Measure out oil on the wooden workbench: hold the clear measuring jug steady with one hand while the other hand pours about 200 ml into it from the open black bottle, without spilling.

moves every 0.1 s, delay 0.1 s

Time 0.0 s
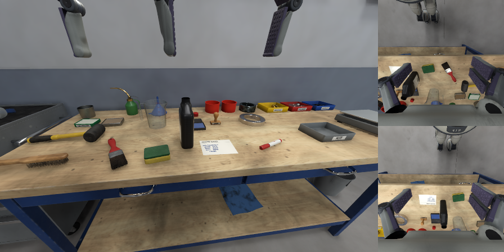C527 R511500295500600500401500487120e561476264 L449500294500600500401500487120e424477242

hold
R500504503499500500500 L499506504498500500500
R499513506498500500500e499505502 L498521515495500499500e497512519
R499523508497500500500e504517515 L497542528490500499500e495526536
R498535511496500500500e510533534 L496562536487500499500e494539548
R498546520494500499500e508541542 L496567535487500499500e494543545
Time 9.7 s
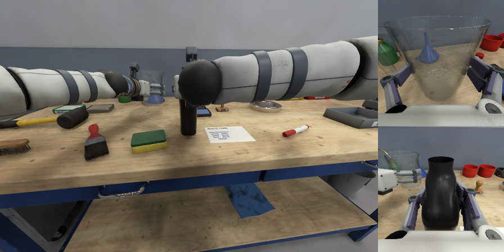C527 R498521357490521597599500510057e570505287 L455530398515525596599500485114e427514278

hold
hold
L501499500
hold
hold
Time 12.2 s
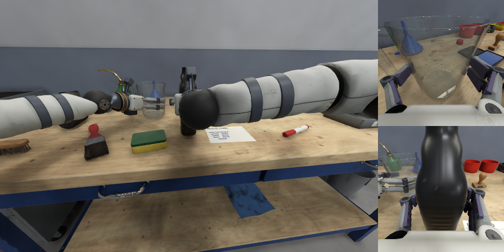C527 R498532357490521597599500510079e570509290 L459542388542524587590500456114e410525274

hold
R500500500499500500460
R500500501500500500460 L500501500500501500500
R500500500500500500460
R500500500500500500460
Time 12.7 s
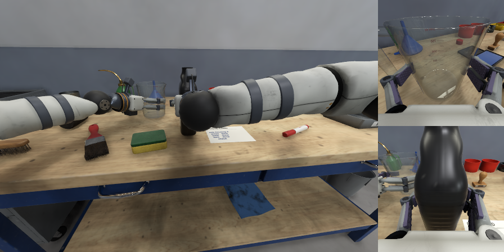C527 R498533357490521597599500510061e570510290 L459542388543524587590500456114e410526275

R500500500500500500460
R500500500500500500490
R500499500500500500490
R500496500500500500490
R500491500
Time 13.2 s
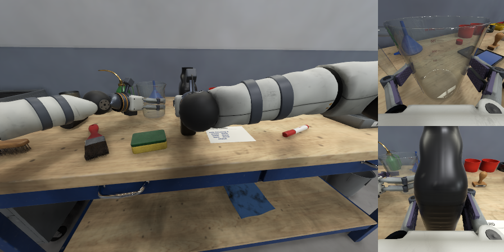C527 R498533357490521597599500510056e570510290 L459542388543524587590500455114e410526275

R500483500
R500479500
R500476500
R501476500
R500480500
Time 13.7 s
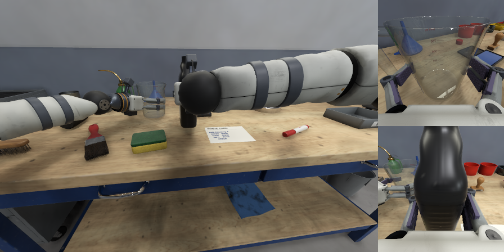C527 R498523357490521597599500510056e570505288 L459542388543524587590500455114e410526275

R500487500
R500494500
hold
hold
R500499500
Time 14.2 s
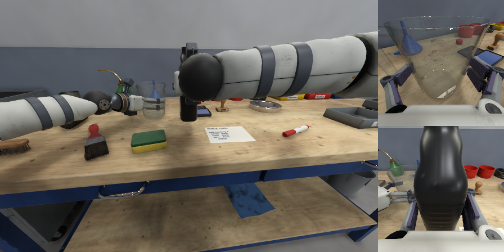C527 R498520357490521597599500510056e570504287 L459542388543524587590500455114e409526275

hold
R499499503
R499499508500499500500
R497500518500498500500
R496500528500498500500
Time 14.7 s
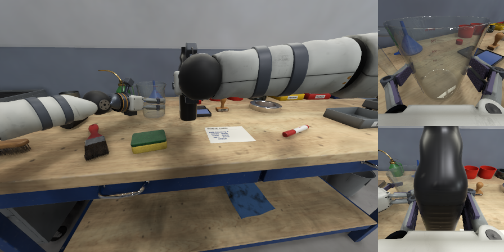C527 R498520360489521597599500511056e570505288 L459542388543524587590500455114e409526275

R494500537500497500500
R492499545501496500500
R491498549501495500500 L500500500
R490498551501495500500
R491497547501496499500
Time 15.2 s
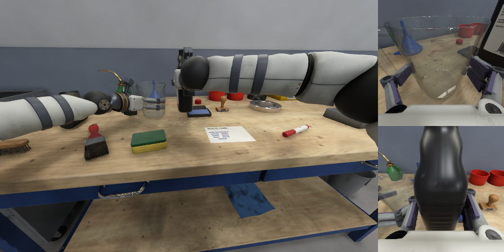C527 R494520384483521596598500518056e560511292 L459542388543524587590500456114e409526274

R493498541501496497500
R495497531502497494500
R496497520503498490500
R496497510504499486500
R497498503504500483500
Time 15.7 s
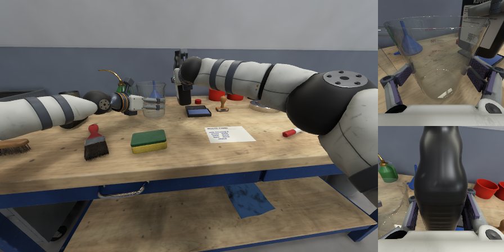C527 R491519398482521596597486522056e547516293 L459542388543524587590500456114e410526274

R498498500504500482500
R499499499504500482500
R498499499504499483500
R499501500504500482500
R501502500504500482500
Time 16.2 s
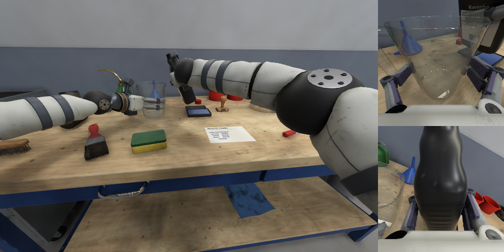C527 R490519398487519597589459520056e544515293 L459542388543524587590500456114e410526274

R501503500504500482500
R502503500504500482500
R500503500503500482500
R500501500503500482500
R500499499504500482500
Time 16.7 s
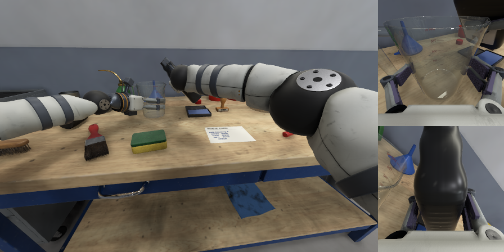C527 R491521399493516598571432516056e541515292 L459542388543524587590500456114e410526274

R501496499504500482500
R500494500504500482500
R501494500504500483500
R501495500504500484500
R502496500503500488500
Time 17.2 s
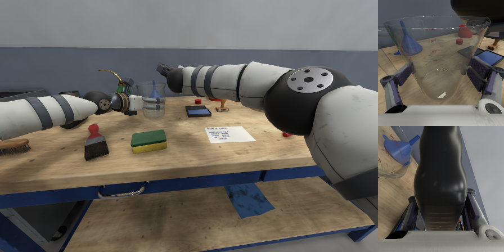C527 R491519399497509600544411510056e538514291 L459542388543524587590500456114e410526274

R502497500501500491500
R501498499501500495500
hold
hold
R500499500500500499500
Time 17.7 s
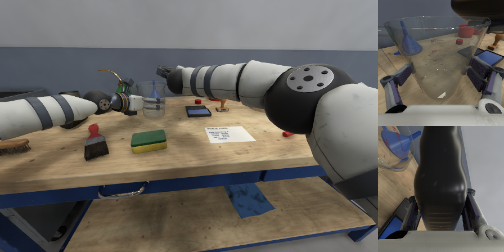C527 R491519399498508600537408508056e538513291 L459542388543524587590500456114e410526274

hold
hold
R501498499501500497500
R501497499501500495500
R502495500502500493500
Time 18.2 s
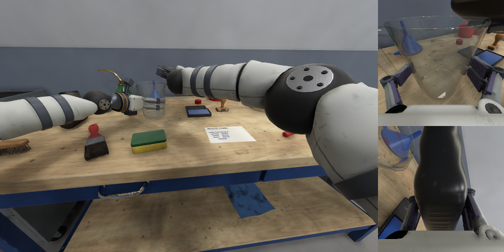C527 R491518398498508600535407508056e538513291 L459542388543524587590500456114e410526274

R501493500502500491500
R501492500502500489500
R500491499502500489500
R500491499503500489500
R501492500503500490500
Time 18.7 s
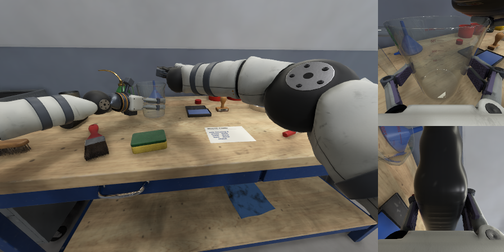C527 R492515399499505600519402505056e537512290 L459542388543524587590500455114e410526274

R501493500502500492500
R500494500501500494500
hold
hold
hold
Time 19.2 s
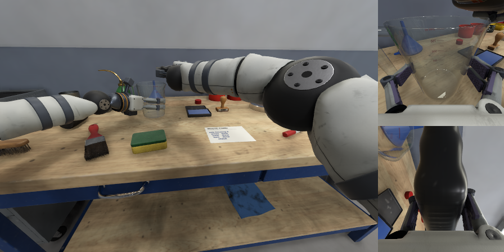C527 R492513399499502600509400502056e536511289 L459542388543524587590500456114e410526274

hold
hold
hold
R500497500501500497500
R500494500502500494500
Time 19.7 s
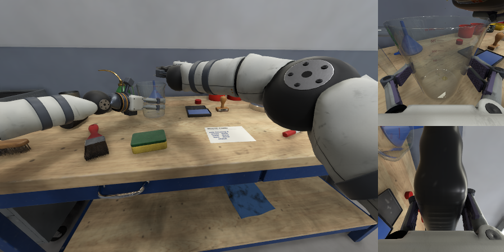C527 R492513399499502600509400502056e536511289 L459542388543524587590500456114e410526274

R499492499502500493500
R499492499502500493500
R500495499
hold
hold
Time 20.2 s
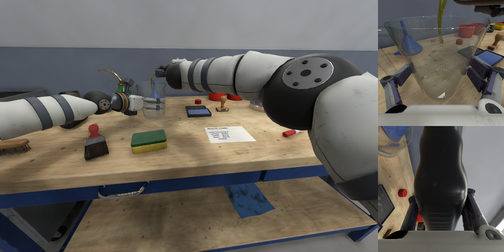C527 R492510399499500600499400500056e535511289 L459542388543524587590500455114e410526274

R500499500
hold
hold
hold
hold
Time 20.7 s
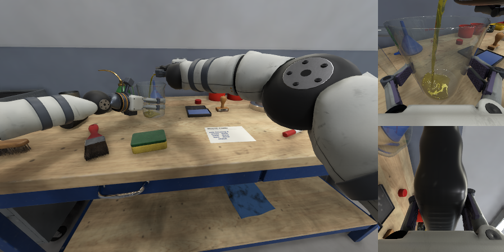C527 R492510399499500600499400500056e535511289 L459542388543524587590500455114e410526274

hold
R499497499500499498500
R499496499500499497500
R500496499501500497500
hold
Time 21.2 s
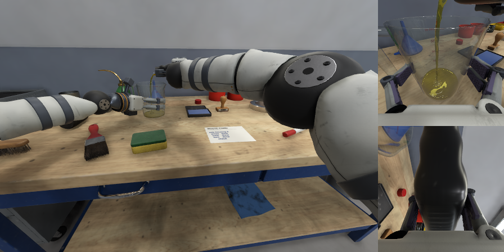C527 R492510398498500600497400500056e536510289 L459542388543524587590500455114e410526274

hold
R500499500
hold
hold
hold
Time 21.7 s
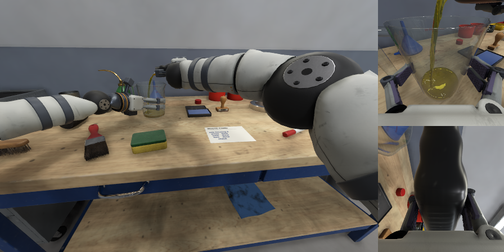C527 R492509399499499600496400499056e535510289 L459542388543524587590500455114e410526274

hold
R500498499
R500497499500500499500
hold
hold
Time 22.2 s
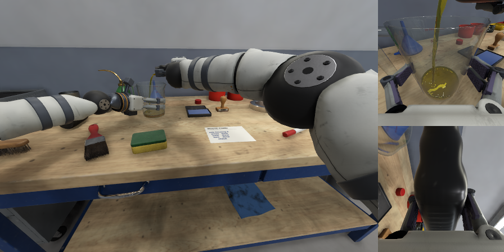C527 R492509398499499600495400499056e535510289 L459542388543524587590500455114e410526274

hold
hold
hold
hold
hold
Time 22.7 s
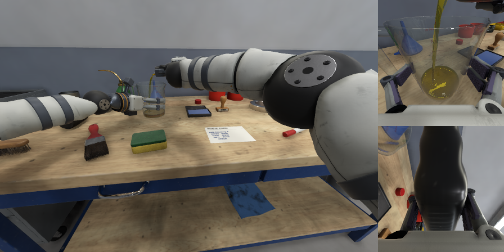C527 R491509398499499600495400499056e535510289 L459542388543524587590500455114e410526274

hold
hold
hold
hold
R500498500500500499500
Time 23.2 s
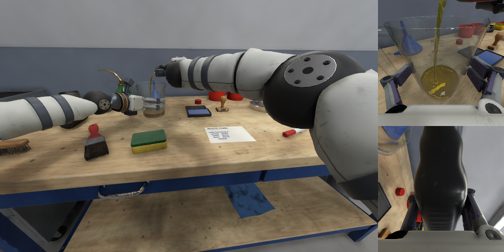C527 R491509398499499600495400499056e535510289 L459542388543524587590500455114e410526274

R500498500500500498500
hold
hold
hold
R500499499
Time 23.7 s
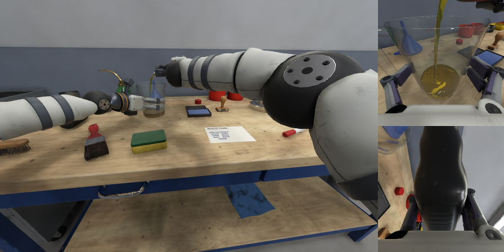C527 R491508398499499600493400499056e535510289 L459542388543524587590500455114e410526274

hold
hold
R500498500501500500500
R500498500501500499500
hold
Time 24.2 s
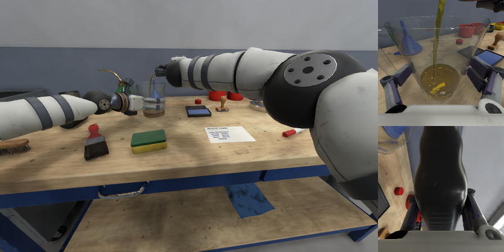C527 R491508398499498600493400498056e535510288 L459542388543524587590500455114e410526274

hold
hold
hold
hold
hold
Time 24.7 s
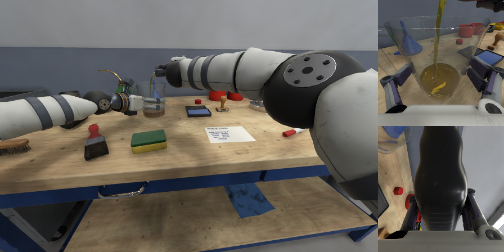C527 R491508398499498600492400498056e535510288 L459542388543524587590500455114e410526274

hold
hold
R500500500500500501500
R501502500499500503500
R501504500499500506500
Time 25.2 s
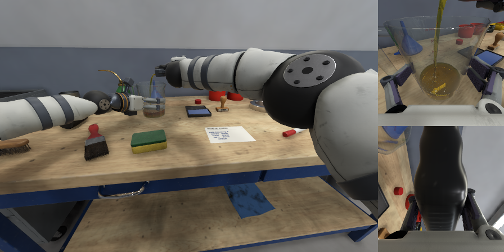C527 R491508398499499600494400499056e535510289 L459542388543524587590500455114e410526274

R502508500498500509500
R502510500497501512500
R502512499497501514500
R501511499497500515500
R500511500497500515500
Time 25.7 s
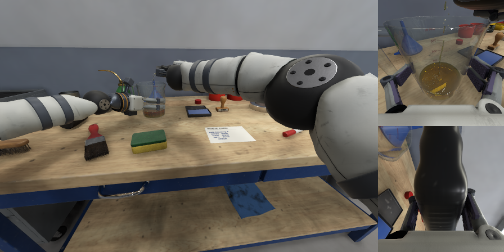C527 R492513398499503600513401503056e537511289 L459542388543524587590500455114e410526274

R500509500497500514500
R499507500498500511500
R499505500498500508500
hold
hold
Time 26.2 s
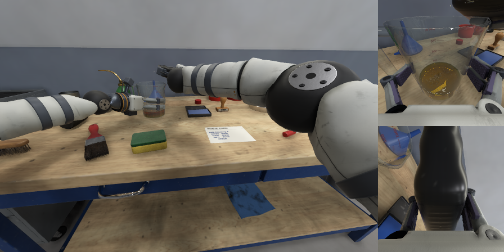C527 R492517398498507600533406507056e538513290 L459542388543524587590500455114e410526274

hold
hold
hold
hold
hold
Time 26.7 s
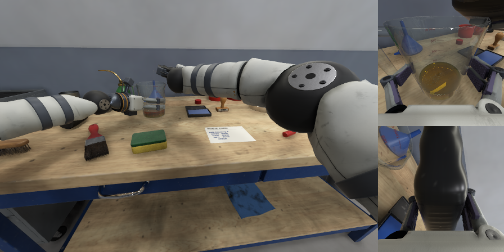C527 R492517398498507600533406507056e538513290 L459542388543524587590500455114e410526274

R499502499499500504500
R498504499499500508500
R498504500498500511500
R498503500497499512500
R499503500497499514500
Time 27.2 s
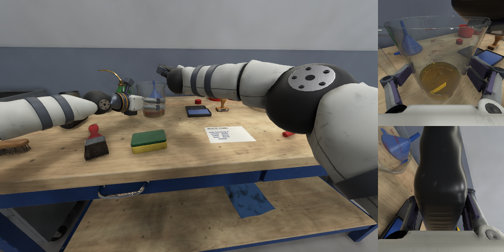C527 R491519398496510599546412511056e538513291 L459542388543524587590500455114e410526274

R499505499497500516500
R499505499496500517500
R500503499496500517500
R501500500496500517500
R501498500497500517500
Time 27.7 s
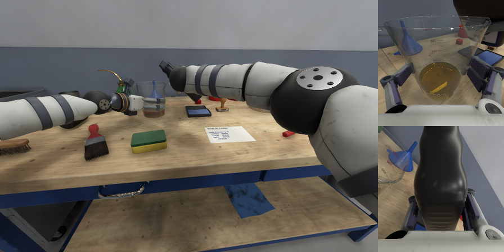C527 R491521398492515599571431516056e541514292 L459542388543524587590500455114e410526274

R500496500497500518500
R499494499496500518500
R499494499496500517500
R499495499497500517500
R500497500497500517500
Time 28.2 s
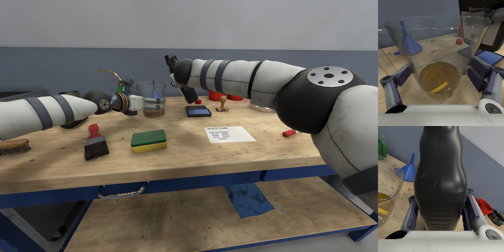C527 R491519398488519597587455520056e543514292 L459542388543524587590500455114e410526275

R501498501496500518500
R503499501496500518500
R502500499496500517500
R502500494497501515500
R503499488497501513500
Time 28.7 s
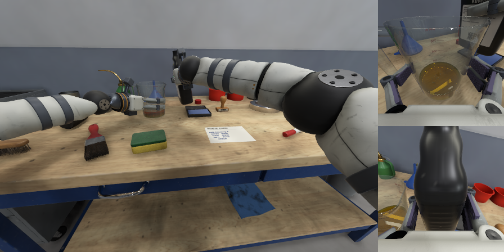C527 R491519398482521596597486522056e547515293 L459542388543524587590500455114e410526274

R505499478498502510500
R506500468499502507500
R506500458499503504500
R507499453499504501500
R507500450499504499500
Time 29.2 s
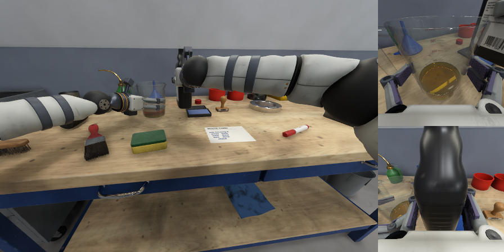C527 R494518380483520596599500517056e563509291 L459542388543524587589501455114e409526274

R507501451500504499500
R507501455500504500500
R507501463500504500500
R505501472
R503501482499502499500
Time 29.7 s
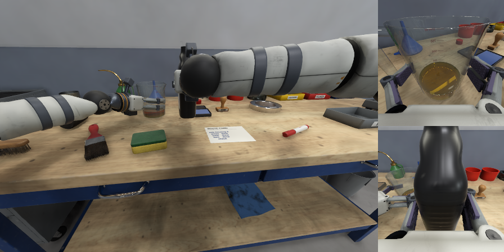C527 R498519360488520597599500512056e569505287 L459542388543524587590501455114e410526275

R502500491
hold
hold
hold
R500504500
